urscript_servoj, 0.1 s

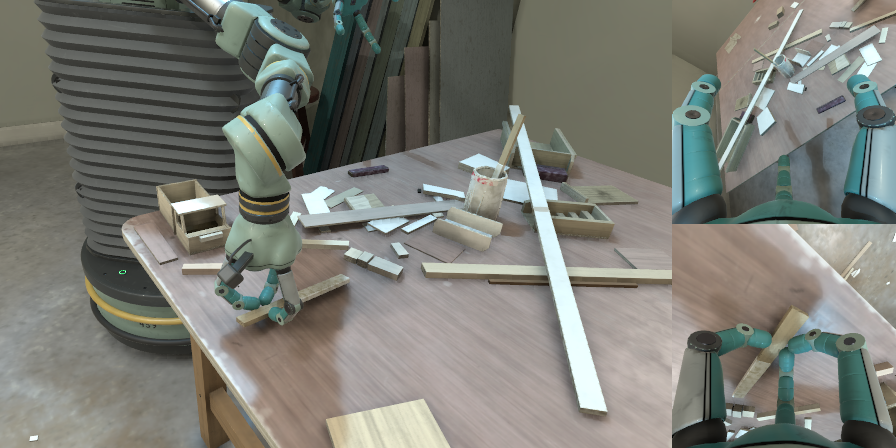R joints 64 18 95 65 -35 -100 166, 398 -627 21, 0 0 -100, -77 64 0, 15, tips 0 -24 133, 11 8 131, -6 7 133. L joints 54 49 -49 136 -145 69 -89, 480 72 315, 55 -68 -48, -81 -57 -12, 142, tips 0 82 147, 71 -41 147, -71 -41 147. Torso joints 180. Camera 516 -1101 437, -6 87 -49, 99 11 8
servoj([1.1185, 0.3091, 1.6508, 1.1305, -0.6136, -1.7416, 2.8932]) # right
rq_move(229) # right
set_thumb([0.000, -0.024, 0.133]) # right
set_index([0.011, 0.008, 0.131]) # right
set_middle([-0.006, 0.007, 0.133]) # right
servoj([0.9359, 0.8483, -0.8551, 2.3765, -2.5221, 1.2038, -1.5472]) # left
rq_move(0) # left
set_thumb([0.000, 0.082, 0.147]) # left
set_index([0.071, -0.041, 0.147]) # left
set_middle([-0.071, -0.041, 0.147]) # left
set_torso([0.180])

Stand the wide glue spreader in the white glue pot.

servoj([1.1709, 0.2986, 1.6372, 1.1888, -0.6352, -1.7890, 2.8802]) # right
rq_move(255) # right
set_thumb([0.000, -0.020, 0.131]) # right
set_index([0.010, 0.006, 0.131]) # right
set_middle([-0.004, 0.002, 0.131]) # right
